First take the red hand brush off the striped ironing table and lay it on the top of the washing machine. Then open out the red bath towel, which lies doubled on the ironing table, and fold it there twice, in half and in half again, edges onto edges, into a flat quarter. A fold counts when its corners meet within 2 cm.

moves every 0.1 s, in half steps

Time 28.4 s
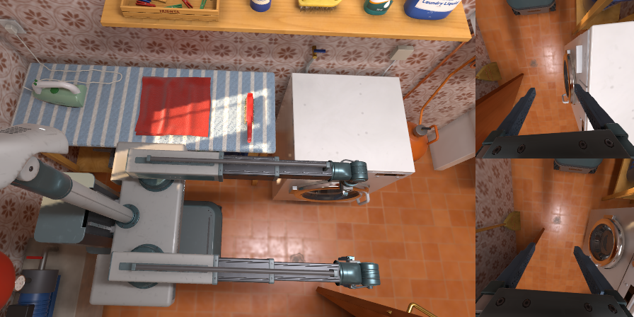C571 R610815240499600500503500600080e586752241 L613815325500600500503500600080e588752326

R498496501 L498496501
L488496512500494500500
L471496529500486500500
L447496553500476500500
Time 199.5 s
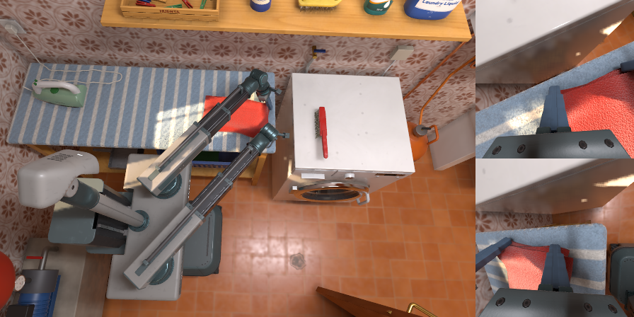C571 R547847404510592539477540411000e524789360 L553848439534593487464500407000e514789429

hold
hold
hold
R497496495
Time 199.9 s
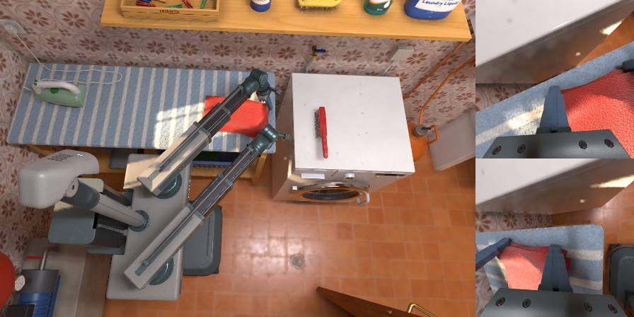C571 R547847402510592539477540411000e524789359 L553848439534593487464500407000e514789429

R498496492
R499496489
R498496492
R499496494
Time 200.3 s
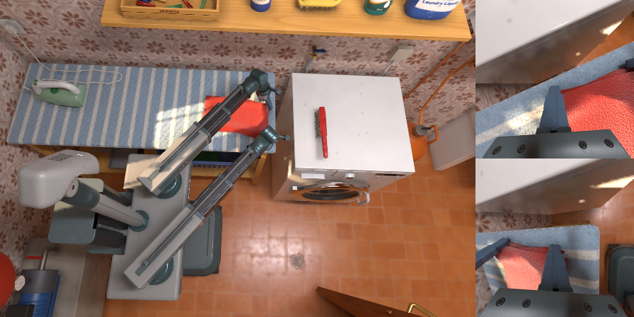C571 R547847401510592539477540411000e524789358 L553848439534593487464500407000e514789429

hold
hold
hold
R499488498508500498500 L499486498496500491500
R499478498517500494500 L500474500493500479500
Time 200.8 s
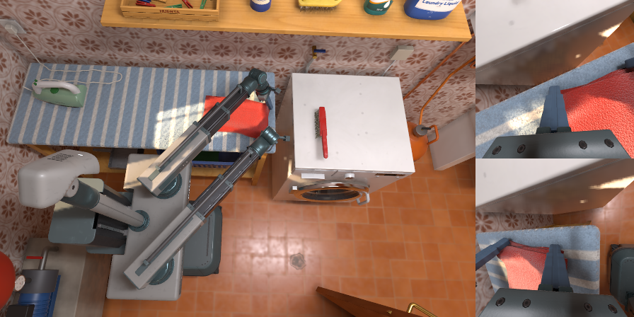C571 R547846401511591541477542412000e524789356 L553847439537592486464500407000e513789430

R499464494527500487500 L497458503487500467500
R497454488533500480500 L493446508485500458500
R491452476528500469500 L484442523485500458500
R487458467515500462500 L477446535488498466500
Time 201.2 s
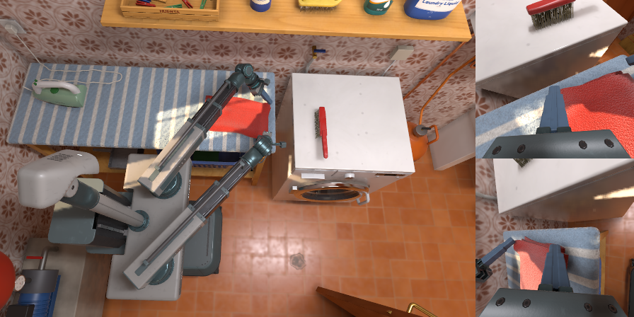C571 R546838397525577558487562423000e516789344 L551837443561575477464500407000e500789436

R481468465504498461500 L473456541490498474500
R482476466497498466500 L473468537494498483500
R485482472496498473500 L479478530497498488500
R488486479498498481500 L485484520497498493500
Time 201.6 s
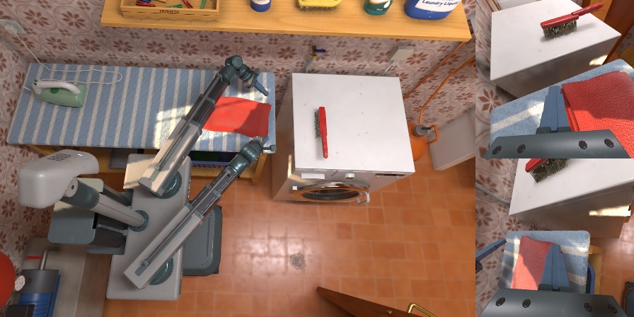C571 R543833391541570558502563422000e502789336 L546831451570566475466500406000e490789444

R494492487 L491490509
R497496495
hold
hold
R498492492500500496540 L478488499495496498540
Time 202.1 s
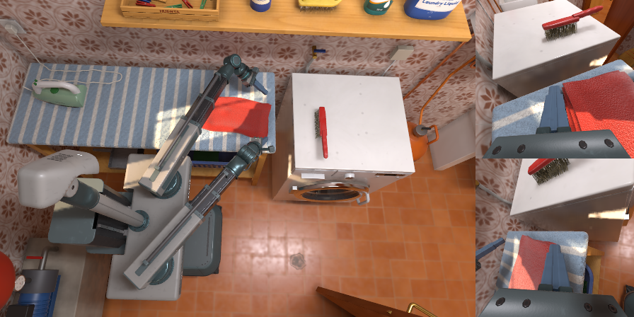C571 R543833390543570558504563422000e500789335 L545831451571566474466500406000e489789446

R497488484500500491540 L452480500487492495540
R494482472500502485540 L422474503480486494540
R493476466500502480540 L402470503475484494540
R494474463501500479540 L391472502473484495540
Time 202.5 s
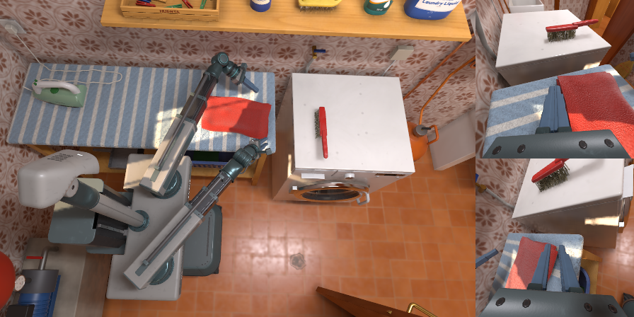C571 R542830385550565557510562422023e495789330 L531827452576559472475488404006e474789447

R494474463500500480540 L389476503474484497540
R495476465498502481540 L389480503474484501540
R493478466499502483528 L389486503475486503540
R495478465500500485500 L387490504475486507531
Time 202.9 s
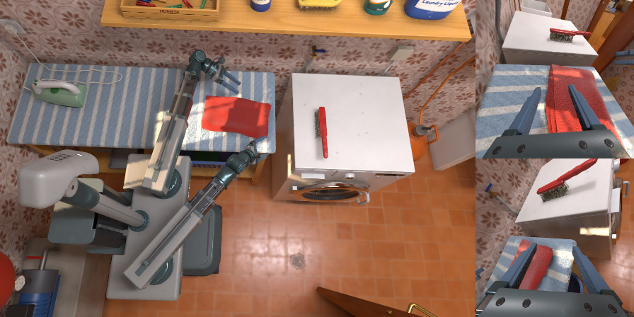C571 R541826379558559557517560421073e488789323 L510823453579554471484472405056e452789448

R494480463498500486500 L389494503475486507500
R495482465497502484500 L389496503476486509500
R493484466495502485500 L388498501476486511500
R495484465496502486500 L388500501475484512500
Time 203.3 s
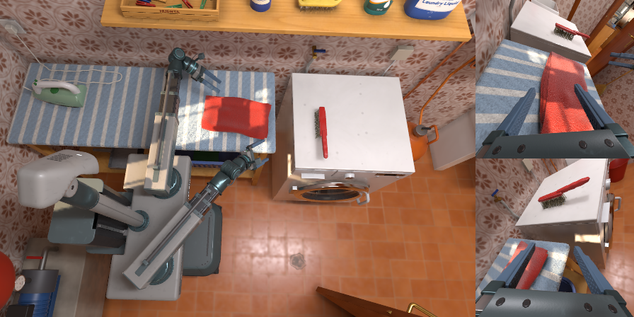C571 R540822371565553555523555420080e483789317 L484822455579553470498452412080e432789449

R495486465497502488500 L389502499475480514500
R496488469495502489500 L402504497479480512500
R496490473496502491500 L419504496483484510500
R497492479497502493500 L439504497486488509500
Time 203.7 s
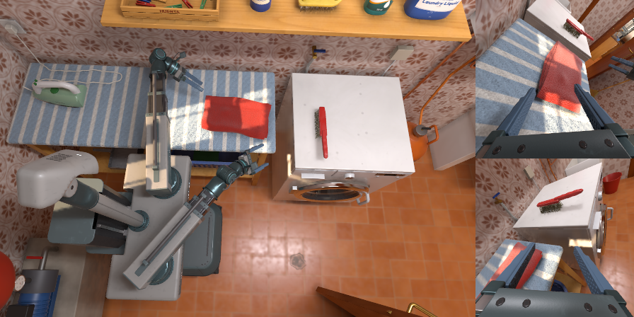C571 R539820365569549552526550418080e480789312 L463823455579555472514439422080e415789448

R498494486 L457502498490490507500
R498498492499500498500 L477500498
R500498496
L499498498500500500500
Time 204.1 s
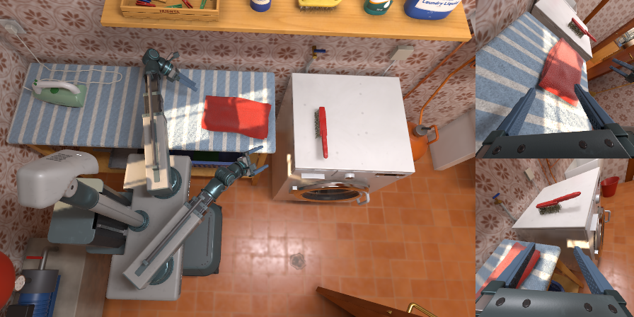C571 R538820363571549552527549417080e479789311 L457824455579556473520436425080e410789447

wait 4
R501498497 L502498499
hold
hold
hold
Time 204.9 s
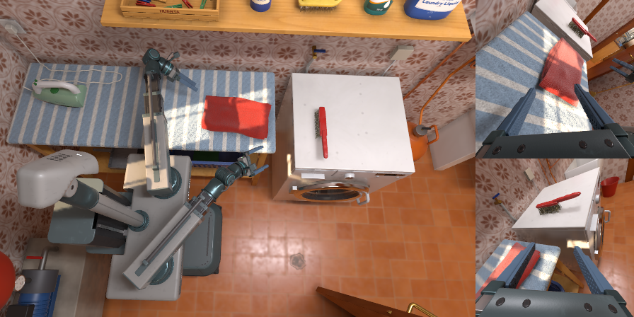C571 R539819363571548552527549417080e479789311 L457824455579556473520436425080e411789447

hold
hold
hold
hold
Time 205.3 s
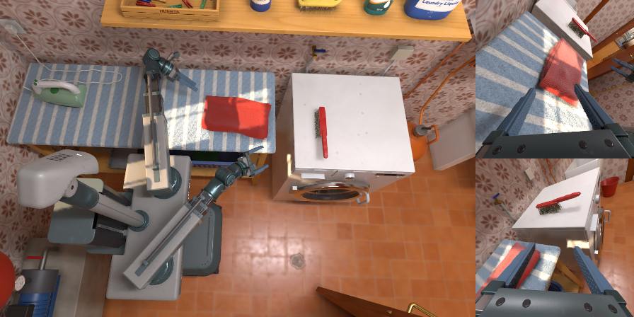C571 R539819363571548552527549417080e479789311 L457824455579556473520436425080e411789447

hold
hold
hold
hold
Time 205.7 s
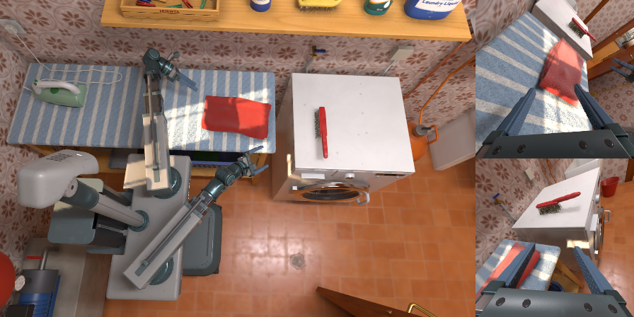C571 R539819363571548552527549417080e479789311 L457824455579556473520436425080e411789447

done
